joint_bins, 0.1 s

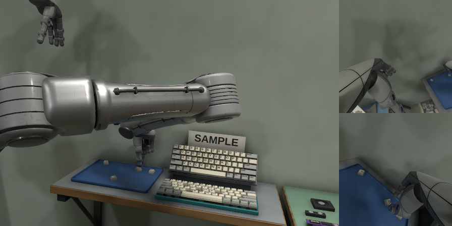R joints 67 78 -82 114 47 -53 74, 669 -358 41, 0 0 -100, 100 -6 0, 10, tips 15 32 134, 16 69 136, 7 47 80, -11 43 72. L joints 120 35 -64 74 -97 98 -116, 584 -67 441, 0 0 -100, -100 0 0, 104, tips 9 10 133, 25 -112 135, 6 -113 135, -11 -113 131. Torso joints 670. Base. Camera -398 -496 407, 98 4 -17, 5 -100 6

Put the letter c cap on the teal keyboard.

129 130 125 125 137 142 105 25 128 128 128 128 128 128 128 128 128 128 128 128 128 128 128 129 128 128 129 255 128 128 128 128 128 128 128 128 128 128 128 128 129 128 128 128
